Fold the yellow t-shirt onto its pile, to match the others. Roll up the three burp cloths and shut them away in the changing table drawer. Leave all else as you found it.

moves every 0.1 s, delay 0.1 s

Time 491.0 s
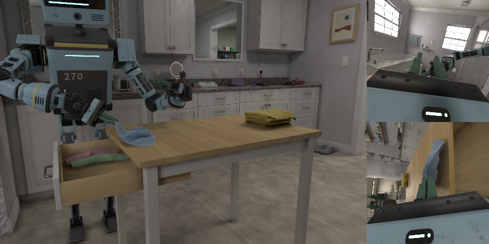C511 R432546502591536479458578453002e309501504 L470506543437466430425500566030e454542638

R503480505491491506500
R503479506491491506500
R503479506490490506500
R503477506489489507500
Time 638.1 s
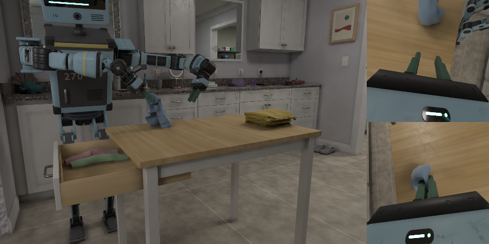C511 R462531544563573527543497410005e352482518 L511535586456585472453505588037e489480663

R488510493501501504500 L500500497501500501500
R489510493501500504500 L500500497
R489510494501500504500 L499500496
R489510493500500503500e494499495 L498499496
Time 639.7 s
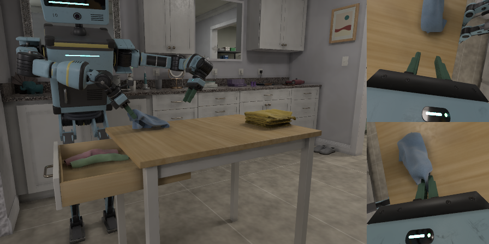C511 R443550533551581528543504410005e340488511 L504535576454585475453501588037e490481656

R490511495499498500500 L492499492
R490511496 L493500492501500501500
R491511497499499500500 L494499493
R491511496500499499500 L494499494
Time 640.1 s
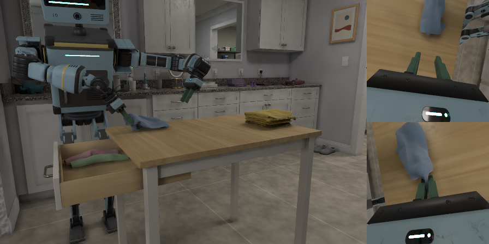C511 R439555531550582528545503411005e336491509 L500535573454585476453500588037e491482654

R491510497500499498500 L494499494
R491511497500499498500e490505496 L494500494
R492511497500499498500e491504497 L495500494
R492509497500499498500 L496500495501500500500
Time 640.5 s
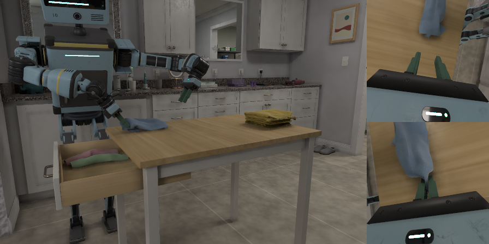C511 R435560530552580529546501411005e332494508 L498535570454585476453499588037e491483653

R493507498500499498500 L497500496
R495506499500499498500 L497501498
R498504499 L498500499
hold
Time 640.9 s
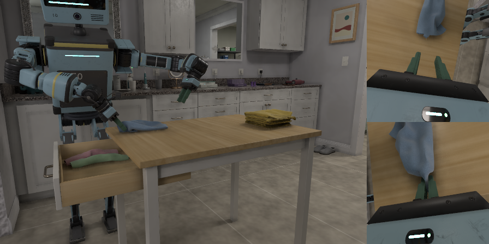C511 R433562529554579529548500412005e329496507 L497534569454585477453499588037e491483652

hold
hold
R499502500499500500514 L500499499499500501500
R499502500499500500517 L500497499499500502505
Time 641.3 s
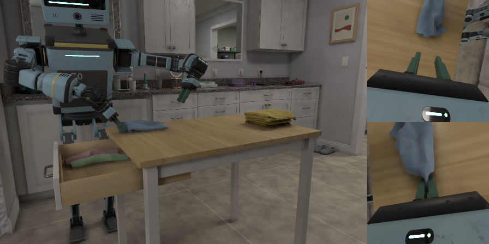C511 R432563529555579529548499412012e329496507 L496534568453585476453499588037e491483652

L499496499499500503500
R501499500500500500511 L499496498
L499495498499500502500
R500499500500500500503 L499494498499500503500
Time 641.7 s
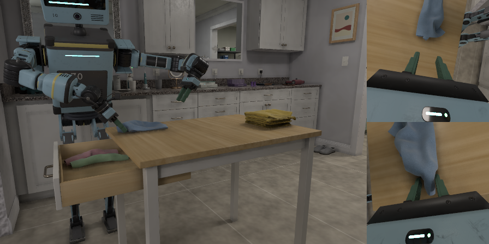C511 R432563529555579529548499412034e329496507 L496532568450583475453499588042e491483652

R499498499 L500494498499500503500
R497495498 L500494497498500502500
R496492498501500500500 L499494498498500502500
R494489498501500499505 L498494498499500503505
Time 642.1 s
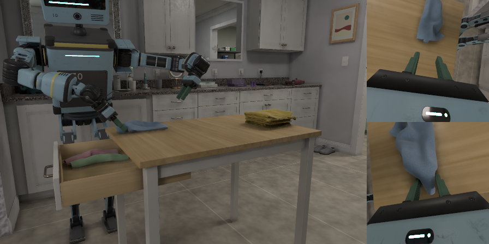C511 R431561528555579529548500412037e328495507 L496530567447580473453499588042e491483651

R493486497 L499493498499500503500
R494485496 L499493497499500503500
R494483497501500499500 L499493497499500502500
R493482497 L499494498498500502500
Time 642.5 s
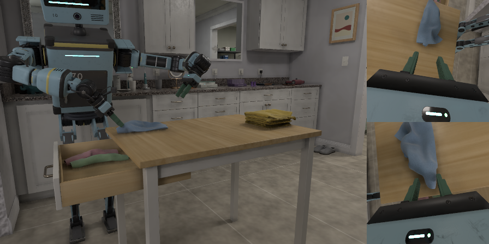C511 R429554527556578530548499412042e324492504 L495527565444578472453498588047e491483650

R493478496501500498500 L499494498498500503500
R493475496501499497503e488487494 L499494498
R493474496502499497500 L499495498499500502500
R493474496502500498500 L499495498499500502505
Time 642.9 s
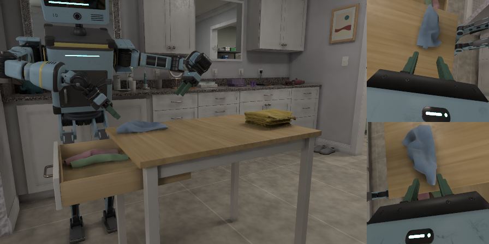C511 R425544525558575531548499412045e318487501 L495524565441575470453499588047e491483650

R493476497501500498500 L499496498499500502500
R494477498501500498500 L500496498499499502503
R495481497501500498500 L500497499
R496486498501500498504 L499497499499500501500
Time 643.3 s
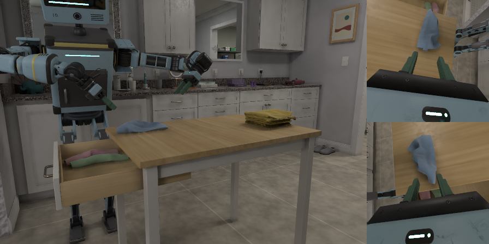C511 R423534524561573532548499412045e313483500 L495522564440573469452498588050e491483649

R498493499
hold
R500500500500500500497
hold
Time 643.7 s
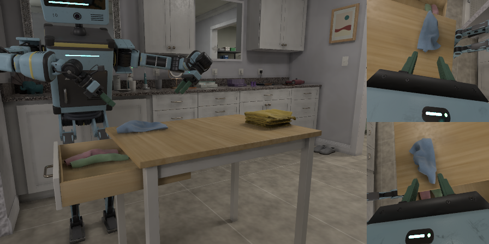C511 R422532523561572533548499412046e312483500 L495522564439573468453499588050e491483649

hold
hold
R502500498496498498500 L505504497498501496500
R503500496492496496500 L509507495496501492500
R503500495490495494500 L510508494495501491500
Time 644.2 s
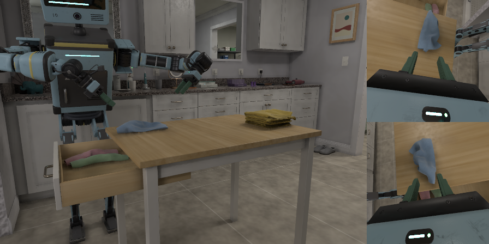C511 R423532523562572531549495413046e312483500 L496523563442574467453503588050e491483649

R503500495489495494500e498496499 L511507495495501490500
R503500495489495494500e499495499 L511507495495501490500e501496503
R503498495490495494500 L511506494494502490504
R503499495490495495500 L512506494494502489500
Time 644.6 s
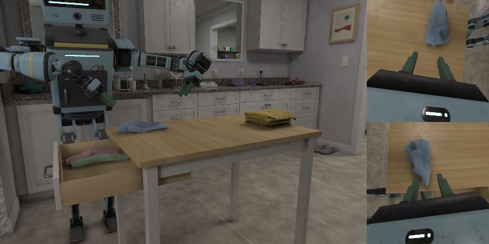C511 R424532520567570524555474421046e311481499 L501526560454580461457518589052e491483650

R503499495489495495500 L512506495495502489500
R503499495489495494500 L512506495496502489497
R503498495488495494500 L512506495495503489500
R503498495488495495500 L512505495495503488500
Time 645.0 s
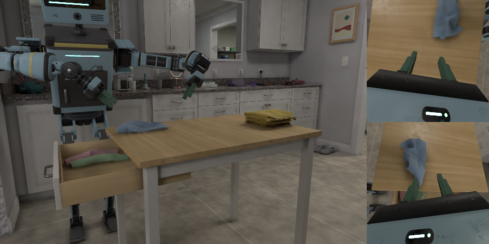C511 R425531518571568519558459429046e311481499 L506529558465583458464530588051e491483651

R503498495488494495500 L513504495495503488500
R503498495488494495500 L513503495496504488500
R503498496488494495500e499496499 L514503495496504487500
R503497496487494495500e499496499 L514502494495504486500
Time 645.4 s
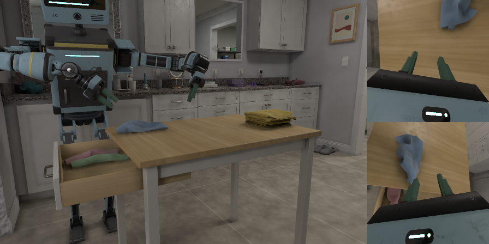C511 R427530516575565513559442444046e310480499 L512530556478586454475541588051e491483652

R503497496487494494500e498498500 L514502494495504487503
R502497496486494494500 L514502494496505486500
R502497495486494495504 L515502495496505485500
R503497496486493495500 L514501495496505485500
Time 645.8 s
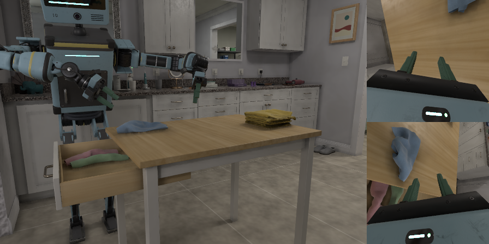C511 R428529514580560506558426465046e309480499 L519532553495585448494551586054e491483653

R503496497485493495500 L515499495496506485500
R503496497485493495500 L515499494497506484500
R503496496484493494504 L515498494497506484505
R503496496484493494504 L514497494497507484500
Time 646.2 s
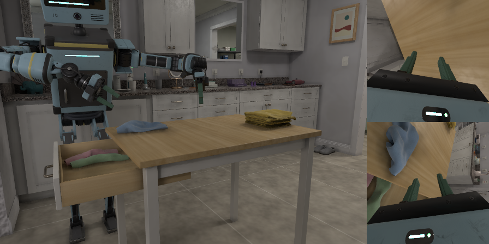C511 R429527513584555503555417487050e309482499 L525531551508583445512554583054e491483653

R502496497484493495497e498502500 L514497494497507483500
R503496497484493495500e499501500 L514496494497507483497
R503496498484493495500e499503500 L513495495498507483500
R502496498483493496500 L512494495498507482500
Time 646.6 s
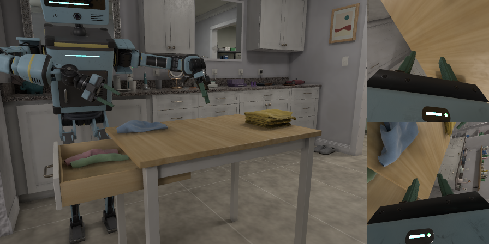C511 R431525512588547499546413517047e308483499 L531529549524576439537551578056e491483654

R502495498483493496500 L511493494498508483500
R502495499484494495500 L510493494499508483500
R502496499484494495500 L510494494499507483500
R502497499484493496500 L509493494499507483500
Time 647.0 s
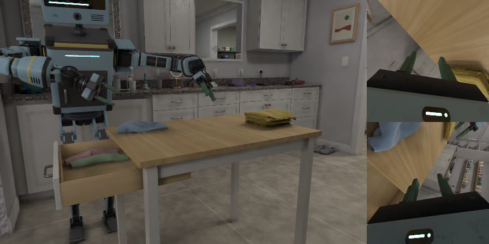C511 R431523511591541497539417540047e307486499 L536527546534568435556541572056e491483654

R502495499484493496500 L508492495499508483505
R501496500484494496500 L507492495500508483500
R501497501484494496504 L507492495500507483500
R501497500484493496500 L506491494500508483500
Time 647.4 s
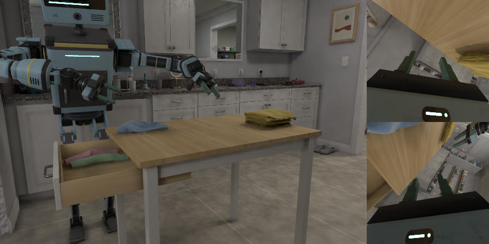C511 R432522511594534498527429565051e306488499 L539523544543557430574522564061e490484655

R501496500484493496497 L505491494500508483500
R501496501484494497500 L504491494500507483500e500498500
R501497501483494497500 L503491494500508483500
R501497501484494496500 L502490494501508483503
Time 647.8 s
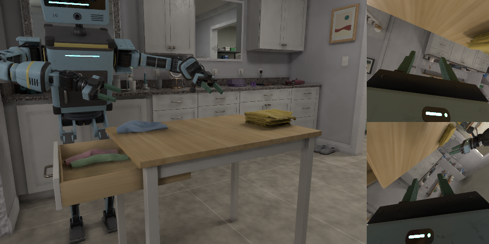C511 R432520511596529499518444581048e305489500 L541519541547547425583504555061e490483655

R501498501484494496500 L502492494501507483500
R501497502484494497500 L500491494501507483496
R500497502484494497500 L499491495501508483497
R500497502484494497500 L499490494501508483500
